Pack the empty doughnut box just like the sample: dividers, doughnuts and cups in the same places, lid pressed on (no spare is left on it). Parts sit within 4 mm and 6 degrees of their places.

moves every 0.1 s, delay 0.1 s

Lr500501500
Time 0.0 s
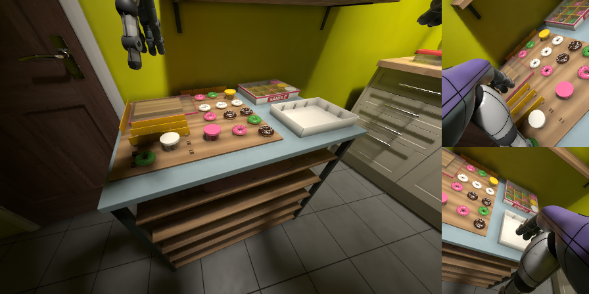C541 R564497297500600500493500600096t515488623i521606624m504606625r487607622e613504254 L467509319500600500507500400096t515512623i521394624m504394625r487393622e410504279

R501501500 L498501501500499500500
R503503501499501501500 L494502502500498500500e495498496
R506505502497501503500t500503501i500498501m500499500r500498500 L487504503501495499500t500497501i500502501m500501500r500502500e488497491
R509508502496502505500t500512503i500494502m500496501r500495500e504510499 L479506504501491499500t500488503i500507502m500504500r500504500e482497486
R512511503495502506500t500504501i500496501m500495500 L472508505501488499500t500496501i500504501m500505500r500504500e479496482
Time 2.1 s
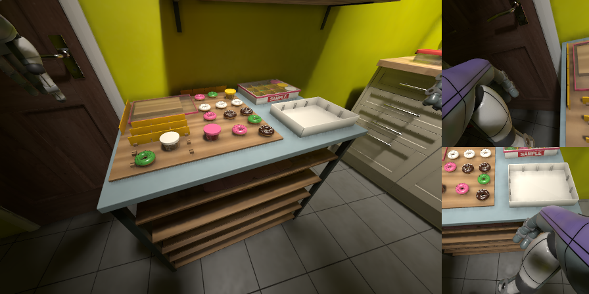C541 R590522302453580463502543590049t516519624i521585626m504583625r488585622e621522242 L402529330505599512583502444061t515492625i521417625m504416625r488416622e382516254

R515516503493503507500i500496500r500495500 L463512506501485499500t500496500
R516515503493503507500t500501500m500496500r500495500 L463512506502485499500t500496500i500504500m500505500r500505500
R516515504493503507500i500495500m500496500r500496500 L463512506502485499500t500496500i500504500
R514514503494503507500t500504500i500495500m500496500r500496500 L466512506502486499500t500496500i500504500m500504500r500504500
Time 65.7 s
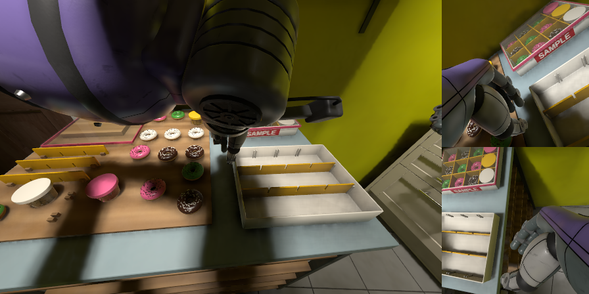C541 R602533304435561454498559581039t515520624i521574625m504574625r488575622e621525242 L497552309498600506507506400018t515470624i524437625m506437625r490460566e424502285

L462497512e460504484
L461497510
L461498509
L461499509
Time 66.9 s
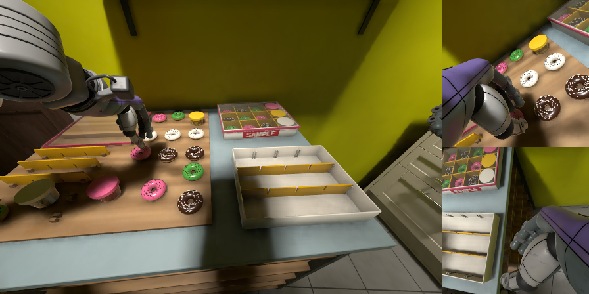C541 R602534305435561454498559581039t515520624i521574625m504574625r488575622e621525242 L446552320500600506508506400018t515470624i524437625m506437625r490460566e382516255

L459503506e484508471
L460503506
L460502506
L460502507
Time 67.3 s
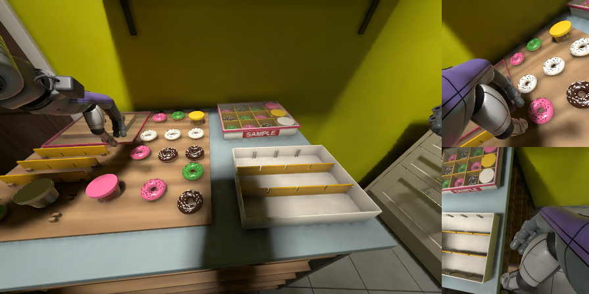C541 R602533304435561454498559581039t515520624i521574625m504574625r488575622e621525242 L429553322500600506507506400018t515470624i524437625m506437625r490460566e376520243

L460502507
L460502507
L460502506
L459502506
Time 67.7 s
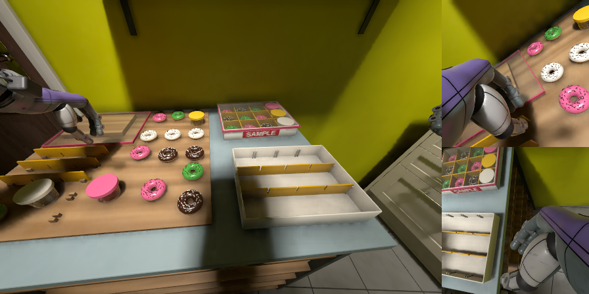C541 R602533304435561454498559581039t515520624i521574625m504574625r488575622e621525242 L411554325500600506507506400018t515470624i524437625m506437625r490460566e374523236

L460503506
L460504506
L466508505
L472513505
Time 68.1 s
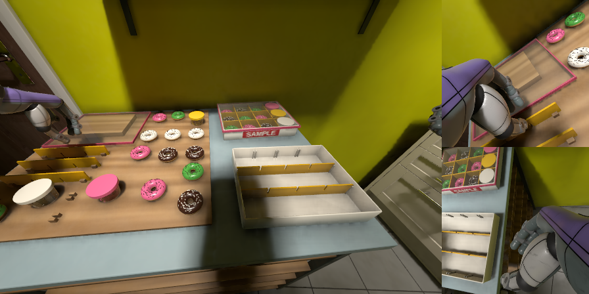C541 R602533304435561454498559581039t515520624i521574625m504574625r488575622e621525242 L395556328500600506508506400018t515470624i524437625m506437625r490460566e372525231

L481514504
L489512503
L495507502
L498503501
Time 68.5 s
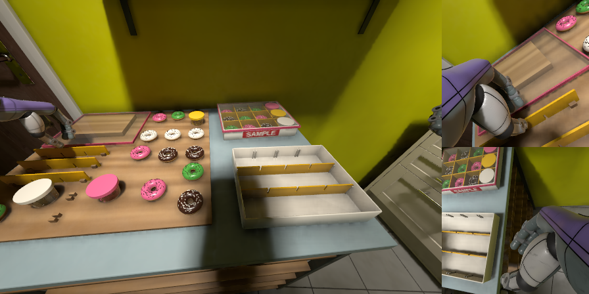C541 R602533304435561454498559581039t515520624i521574625m504574625r488575622e621525242 L389561329500600506508506400018t515470624i524437625m506437625r490460566e372527230

hold
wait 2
L500501500
L500502500t500499500
L500504500499499500500i500501500m500501500e499496500
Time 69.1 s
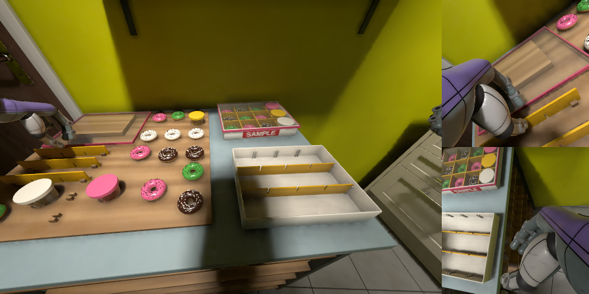C541 R602533304435561454498559581039t515520624i521574625m504574625r488575622e621525242 L389561329500600506508506400018t515470624i524437625m506437625r490460566e372527230

L500505500
L499505500499500500500
L499507500
L499506501499500500500
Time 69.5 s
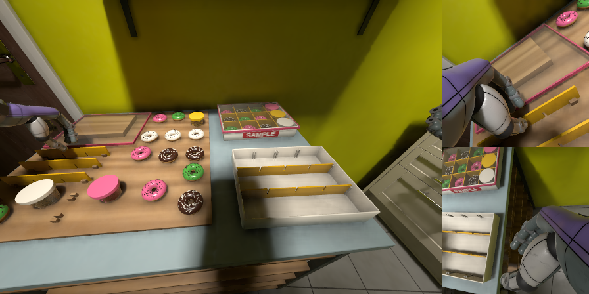C541 R602534305435561454498559581039t515520624i521574625m504574625r488575622e621525242 L389564329500600504508504400016t515469624i524438625m506438625r490460566e372527231

L499506500
L500506500
L500506500
L499506500t500499500i500501500m500501500
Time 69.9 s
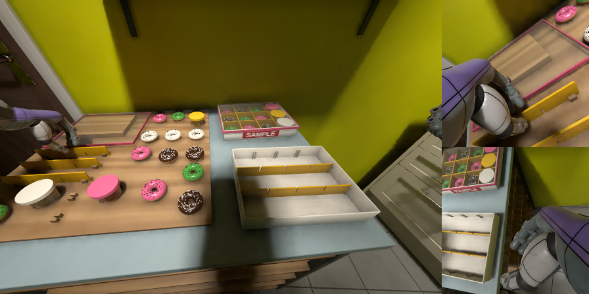C541 R602534305435561454498559581039t515520624i521574625m504574625r488575622e621525242 L389567329500600504508504400016t515469624i524438625m506438625r490460566e372527231

L499506500t500496499
L500506500t500499500
L500505500
L500504500
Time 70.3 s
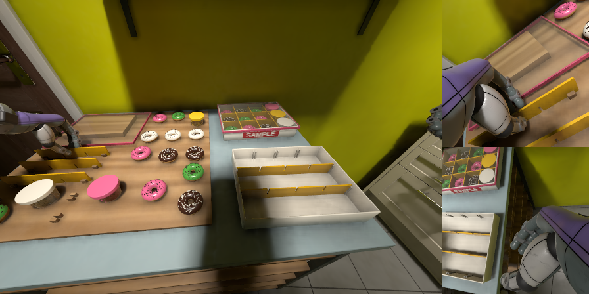C541 R602534305435561454498559581039t515520624i521574625m504574625r488575622e621525242 L388569329500600504508504400013t515467624i524439625m506439625r490460566e372528231

L500503500
hold
hold
hold
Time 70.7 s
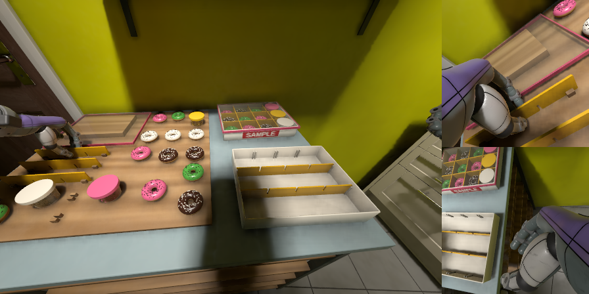C541 R602534305435561454498559581039t515520624i521574625m504574625r488575622e621525242 L388570329500600504508504400014t515467624i524439625m506439625r490460566e372528231

Lt500499500
Lt500494498i500502499m500503499r500500499
Lt500497500i500502500m500503500r500500501
Lt500497500i500501500m500501500r501500500
Lt501493498i499504499m500503499r500499498
Lt500500499i500500501m500501500r500499500
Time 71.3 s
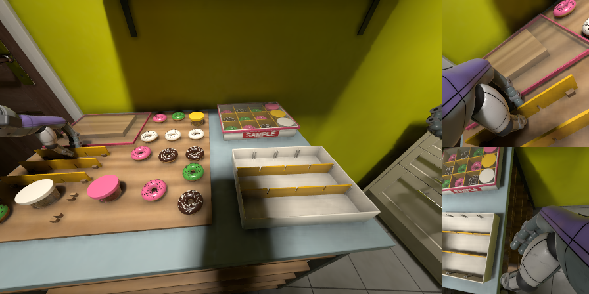C541 R602534305435561454498559581039t515520624i521574625m504574625r488575622e621525242 L388570329500600504508504400006t516462624i523441625m506441625r490460565e372528231

Lt500497499i500502500m500503499r500500499
Lt499503502i501500501m500501501r500501502
Lt499500502i500505500m500503501
Lt500499501m500503501r500500501
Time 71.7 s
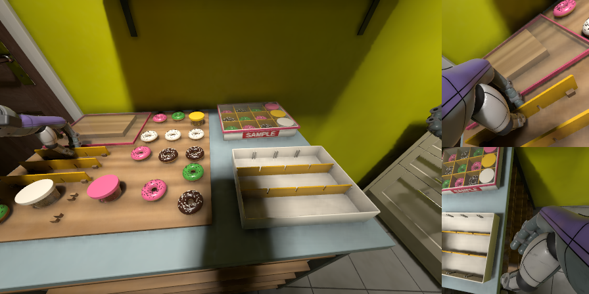C541 R602534305435561454498559581039t515520624i521574625m504574625r488575622e621525242 L388570329500600504508504400004t515462624i524443626m506444625r490460566e372528231

Lt500495500i500506500m500505500
Lt500496499i500502499m500502499
Lt501490496i499504497m500504497r500500498
Lt502484494i498507497m499507496r500500497
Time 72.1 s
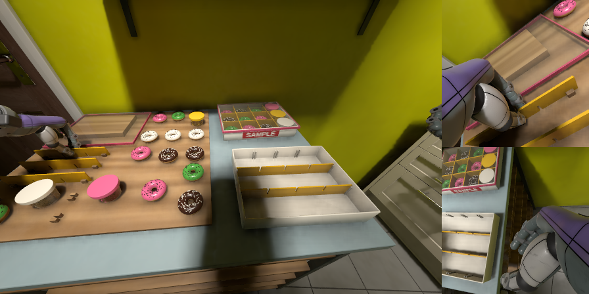C541 R602534305435561454498559581039t515520624i521574625m504574625r488575622e621525242 L388570329500600504508504400000t515460624i524446625m506446625r490460566e372528231

Lt502483493i498508497m499508496r500500497
Lt502485494r500500497
Lt502485494r500500497
Lr500500497
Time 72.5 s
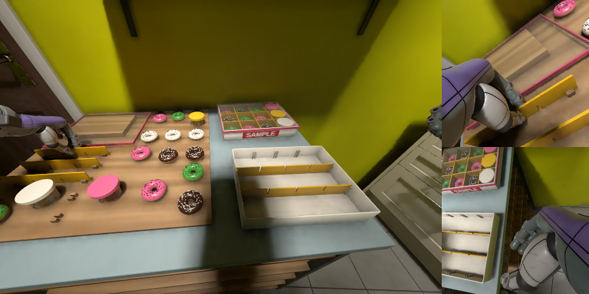C541 R602534305435561454498559581039t515520624i521574625m504574625r488575622e621525242 L388570329500600504508504400000t515459624i524446625m506446625r490460562e372528231

Lr500500497
L500499500
Li498508497r500499497
L500498500
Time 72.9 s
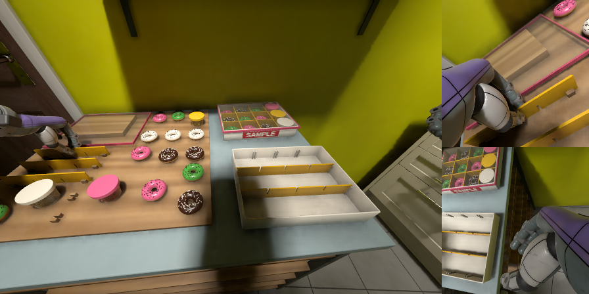C541 R602534305435561454498559581039t515520624i521574625m504574625r488575622e621525242 L388570329500600504508504400000t515459624i524446625m506446625r490459558e372528231

L500497500
L500497500r500499499
L500497500
hold
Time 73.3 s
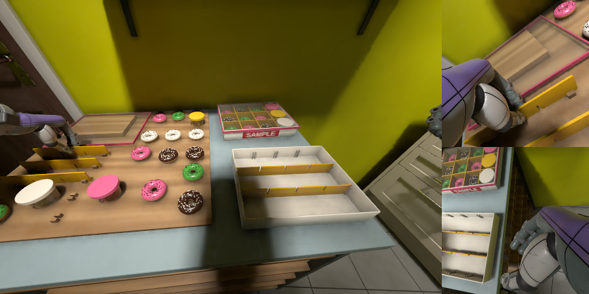C541 R602534305435561454498559581039t515520624i521574625m504574625r488575622e621525242 L388569329500600504508504400000t515459624i523446625m506446625r490458556e372528231

hold
hold
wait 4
L500497500499500500500
L500494500
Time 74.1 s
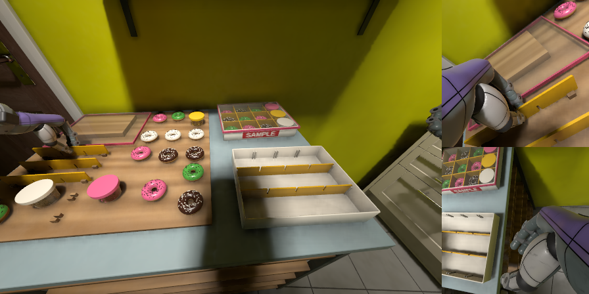C541 R602534305435561454498559581039t515520624i521574625m504574625r488575622e621525242 L388569329500600503508503400000t515459624i523446625m506446625r490458556e372527231

L500489500
L501485500
L504481500499502500500
L509478500499504499500
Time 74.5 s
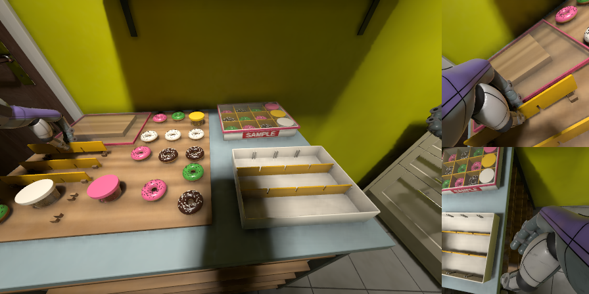C541 R602534305435561454498559581039t515520624i521574625m504574625r488575622e621525242 L389564329500600503508503400000t515459624i523446625m506446625r490458556e372526232

L516478500500505500500
L523482499500507500500
L529489497500509500500
L531496496500511500500
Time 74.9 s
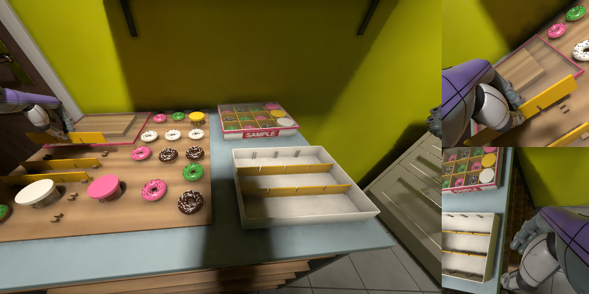C541 R602534305435561454498559581039t515520624i521574625m504574625r488575622e621525242 L396555329500600502499502400000t515459624i523446625m506446625r490458556e373525234

L532499495500511500500
Re500501500 L532499495500511500500e502495505
L532499496500511499500
L532498496500511499500
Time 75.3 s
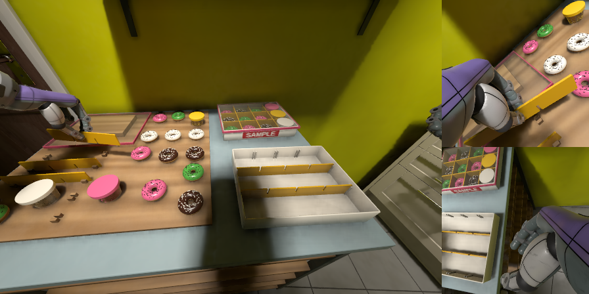C541 R602534305435561454498559581039t515520624i521574625m504574625r488575622e621525242 L410555327500600503483502401000t515459624i523446625m506446625r490458556e374523236

L533499495499510500500t501485494i498509496r500499499
L532499495500510500500
L531500496500511500500
L531501496500511500500
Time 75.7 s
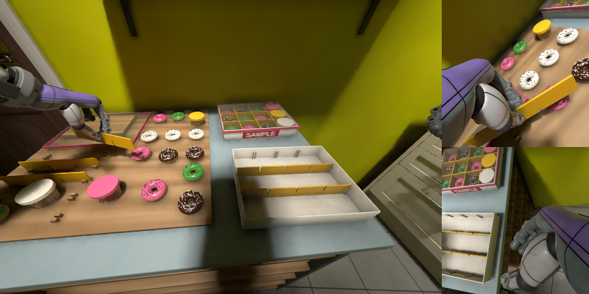C541 R602534305435561454498559581039t515520624i521574625m504574625r488575622e621525242 L424554325501600502468502405000t515459624i523447625m506446625r490457555e375523241

Re500501500 L531500496500510499500e505495511
L531500496500510499500
L532500496500511500500
L532500496500511500500
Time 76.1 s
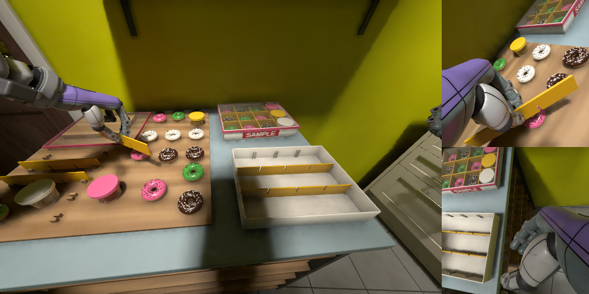C541 R602534305435561454498559581039t515520624i521574625m504574625r488575622e621525242 L437554323501600502454502411000t515459624i523447625m506446625r490457555e377521246

L532499496500511500500
L532499496500510500500e509494516
L532499496500510499500
L532499495500510499500
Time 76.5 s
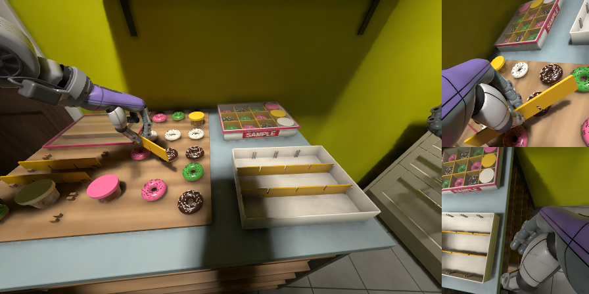C541 R602534305435561454498559581039t515520624i521574625m504574625r488575622e621525242 L451554322501600502441502419000t515459624i523447625m506446625r490457555e381519253

L532500495499510500500
L531500496500510500500
L532500496500509500500e514494518
L532500495500508499500
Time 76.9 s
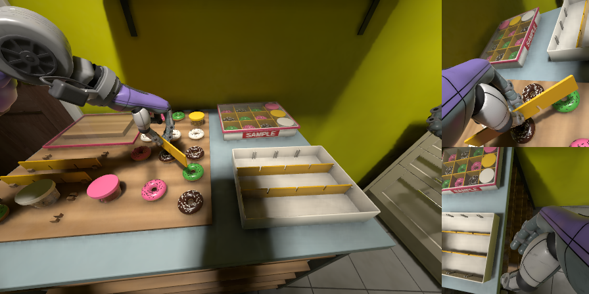C541 R602534305435561454498559581039t515520624i521574625m504574625r488575622e621525242 L464554320502600501429502429000t515459624i523447625m506446625r490457555e386517261

L533500495500507499500
L533500495500507500500
L532501495500508500500
L532501495500508500500e519495518
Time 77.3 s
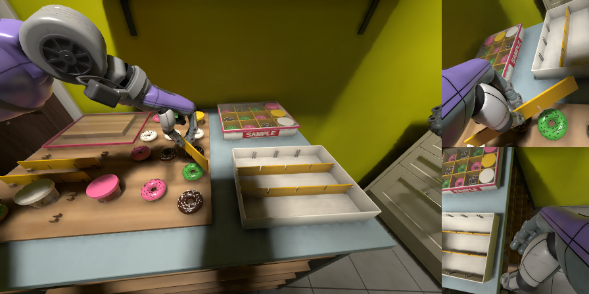C541 R602534304435561454498559581039t515520624i521574625m504574625r488575622e621525242 L478553318502600501422502437000t515459624i523447625m506446625r490457555e393516269

L532500496500507499500
L532499497500507499500
L532500496500508500500
L532501495500508500500e522496516
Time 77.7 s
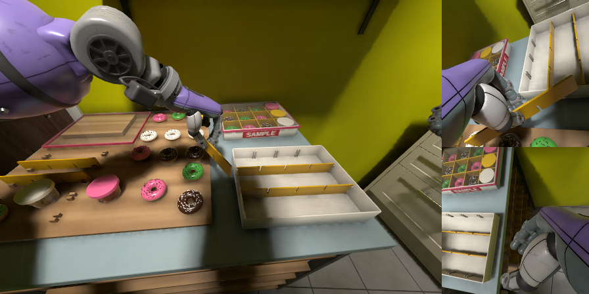C541 R602534304435561454498559581039t515520624i521574625m504574625r488575622e621525242 L492553316502600501416502446000t515459624i523447625m506446625r490457555e402514277

L531501495500507500500
L532500496501507500500
L532501496501508499500
L532500495500508499500
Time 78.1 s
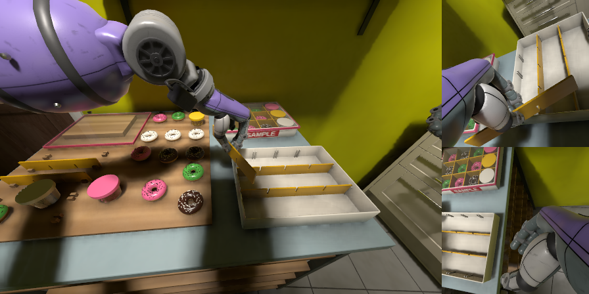C541 R602534305435561454498559581039t515520624i521574625m504574625r488575622e621525242 L506554314502600501410502456000t515459624i523447625m506446625r490457555e412514284

L532500494500507500500e526498513
L532500494500507500500
L532500494500508500500
L532500494500508499500e527499509
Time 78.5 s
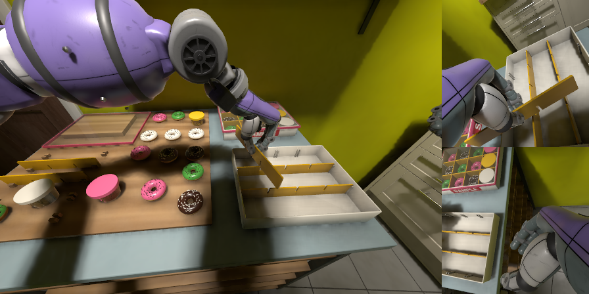C541 R602534304435561454498559581039t515520624i521574625m504574625r488575622e621525242 L519554311502600500406502466000t515459624i523447625m506446625r490457555e424513289

L532501495500507499500
L532500495500507500500
L532500494500508500500
L533500494501508500500
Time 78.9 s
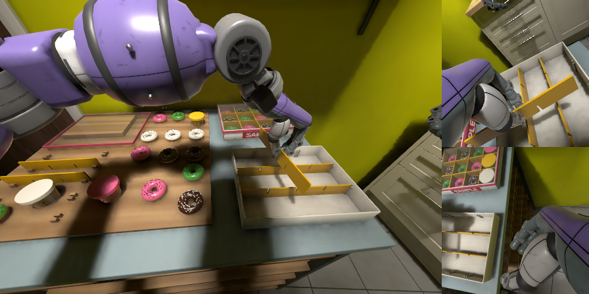C541 R602534305435561454498559581039t515520624i521574625m504574625r488575622e621525242 L533554309502600500403502477000t515459624i523447625m506446625r490457555e437514292

L532501495501508499500
L531502495500508499500e531503503
L528505496500506500500
L524507498500504500500
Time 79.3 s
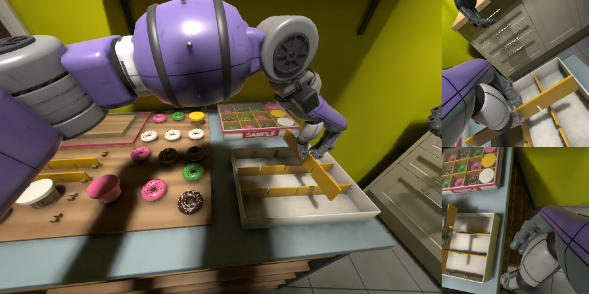C541 R602534304435561454498559581039t515520624i521574625m504574625r488575622e621525243 L546554307502600500401502489000t515459624i523447625m506446625r490457555e450515293

L519509498500503499500
L514510499500502499500
L510508499
L506505500501501500500
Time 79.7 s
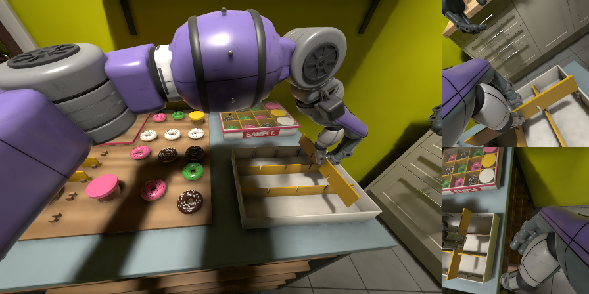C541 R602533304435561454498559581039t515520624i521574625m504574625r488575622e621525242 L554558306503600499400503493000t515459624i523447625m506446625r490457555e456518293

hold
hold
hold
L500500500
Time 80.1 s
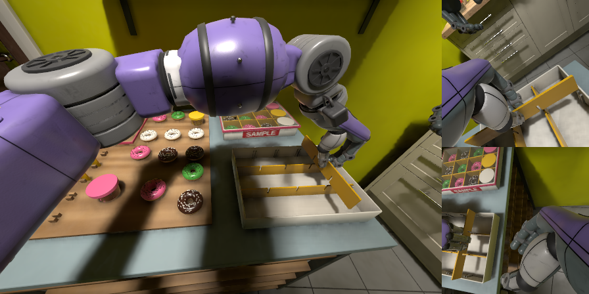C541 R602533304435561454498559581039t515520624i521574625m504574625r488575622e621525242 L555559306503600500400503494000t515459624i523447625m506446625r490457555e457518293

L500501500
L500503499501499499500
L499504499501499498500
L499504499
L500504500
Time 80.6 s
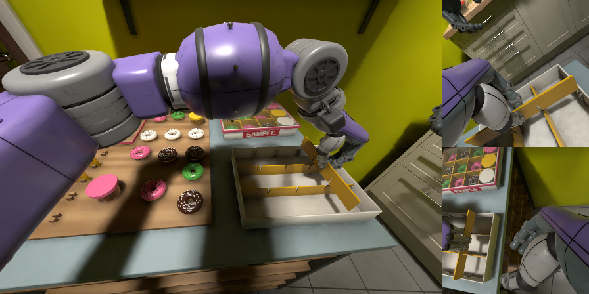C541 R602533304435561454498559581039t515520624i521574625m504574625r488575622e621525242 L555560306504600501400504493000t515459624i523447625m506446625r490457555e456519294

L501505500
L500505500
L500504500
L500503501
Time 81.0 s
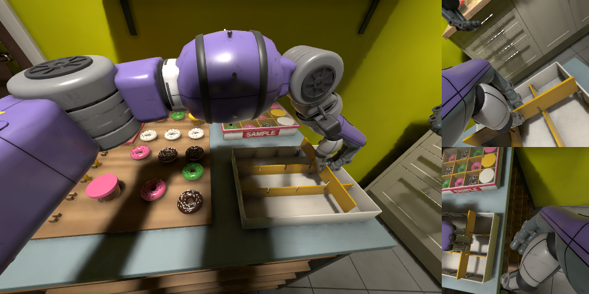C541 R602533304435561454498559581039t515520624i521574625m504574625r488575622e621525243 L555562306504600501400504493000t515459624i523447625m506446625r490457555e456520294

hold
hold
L500501500
hold
hold
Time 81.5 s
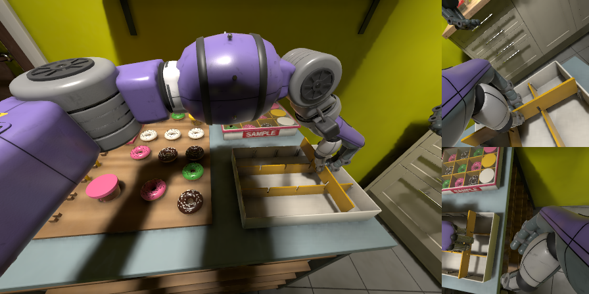C541 R602533304435561454498559581039t515520624i521574625m504574625r488575622e621525242 L555563306504600501400504493000t515459624i523447625m506446625r490457555e456520294

hold
L500499500
L500498500499500500500
L500497499498500500500
L500498499497500500500
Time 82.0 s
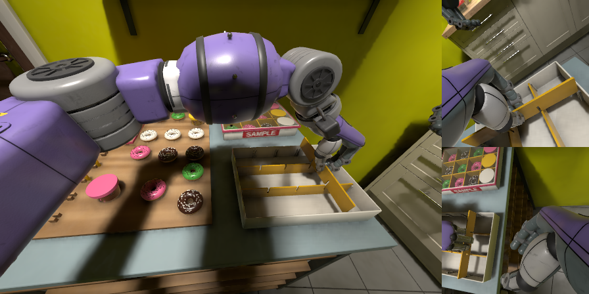C541 R602533304435561454498559581039t515520624i521574625m504574625r488575622e621525242 L555562306504600500400504493000t515459624i523447625m506446625r490457555e456520294

L500499500497500500500
L500500500497500499500
L500501500
L499502501499500500500
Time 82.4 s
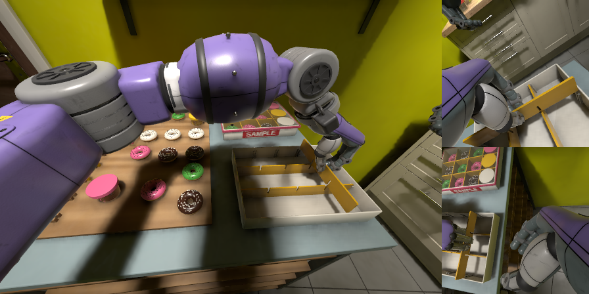C541 R602533304435561454498559581039t515520624i521574625m504574625r488575622e621525242 L555562306505600496400505493000t514459624i523447625m506446625r490457555e456521294

L500502501499500500500
L500501500
hold
hold
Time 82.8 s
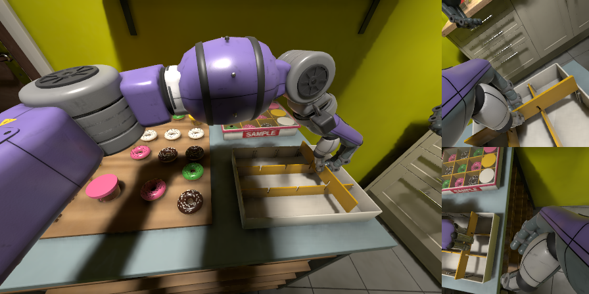C541 R602533304435561454498559581039t515520624i521574625m504574625r488575622e621525242 L555563306505600495400505493000t514459624i523447625m506446625r490457555e456522294

hold
L500501500e500495499
L500502499502499501500
L500502499503499501500
L500503499503500500500
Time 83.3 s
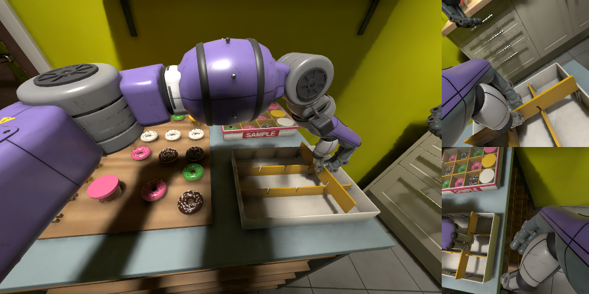C541 R602534305435561454498559581039t515520624i521574625m504574625r488575622e621525242 L555564306504600497400504492000t514459624i523447625m506446625r490457555e456521294

L500503500
L500503500501500500500
L500503500
L500502499501500500500
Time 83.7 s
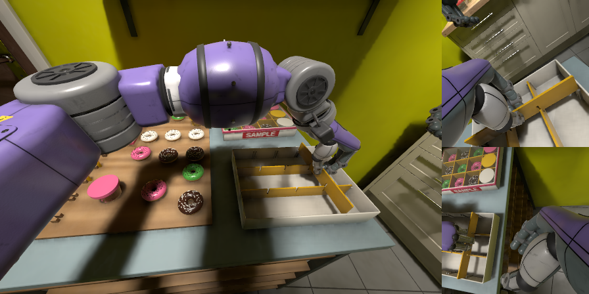C541 R602534305435561454498559581039t515520624i521574625m504574625r488575622e621525242 L555565306504600499400504492000t514459624i523447625m506446625r490457555e455521294

L500502499
hold
L501501500
hold
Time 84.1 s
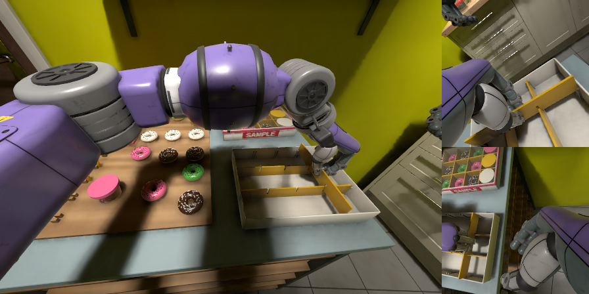C541 R602534305435561454498559581039t515520624i521574625m504574625r488575622e621525242 L555566306505600500400505492000t514459624i523447625m506446625r490457555e455521294

L500500500
hold
L500500500
L500501500501500500500
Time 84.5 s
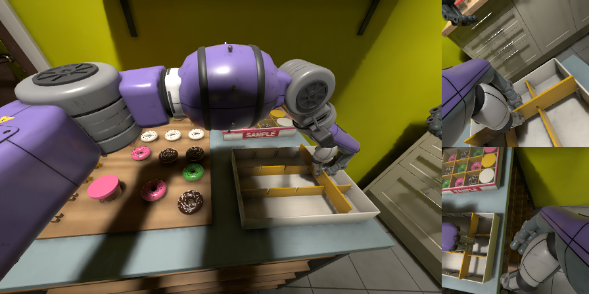C541 R602534305435561454498559581039t515520624i521574625m504574625r488575622e621525242 L555566306505600500400505492000t514459624i523447625m506446625r490457555e455521294

L500502500
L499503500501500500500
L499504501
L499505501
